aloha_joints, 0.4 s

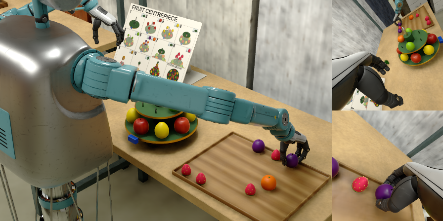R joints 73 53 -103 51 78 -25 31, 575 -525 895, 0 0 -100, 95 -31 0, 37, tips 16 20 124, 21 72 125, 4 72 125. L joints 62 57 -42 108 90 -78 -16, 460 237 1142, 0 0 -100, -53 85 -1, 70, tips 15 -4 125, 21 -89 125, 4 -90 126. Torso joints 404. Base. Camera -697 -1176 1897, 62 60 -51, 69 -73 -2
[1.079, 0.999, -0.734, 1.886, 1.566, -1.363, -0.271, 0.73, 0.015, -0.004, 0.125, 0.021, -0.089, 0.125, 0.004, -0.090, 0.126, 1.275, 0.926, -1.794, 0.890, 1.360, -0.441, 0.546, 0.38, 0.016, 0.020, 0.124, 0.021, 0.072, 0.125, 0.004, 0.072, 0.125, 0.404, 0.000, 0.000, 0.000]

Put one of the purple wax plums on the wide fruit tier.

[1.078, 0.999, -0.734, 1.886, 1.566, -1.362, -0.271, 0.73, 0.015, -0.004, 0.125, 0.021, -0.088, 0.125, 0.004, -0.089, 0.126, 1.398, 1.037, -1.775, 1.089, 1.257, -0.581, 0.629, 0.23, 0.017, 0.040, 0.120, 0.020, 0.059, 0.122, 0.004, 0.064, 0.123, 0.405, 0.000, 0.000, 0.000]
